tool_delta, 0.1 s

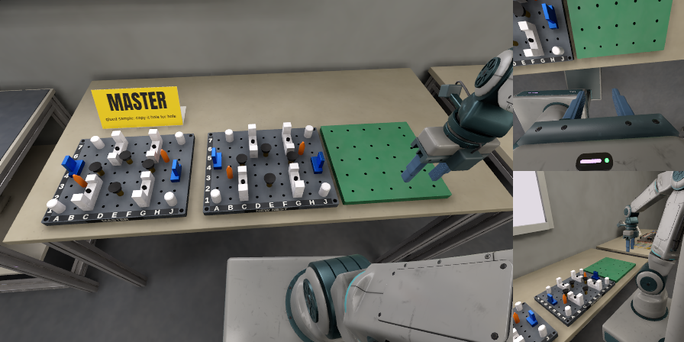R 346 411 284, -1 100 1, 100 1 6, 50. Base. Head -1 54. Camera 647, 0 81 58, 100 0 0

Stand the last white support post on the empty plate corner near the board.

R483526494499500500500 B500500500 E499500
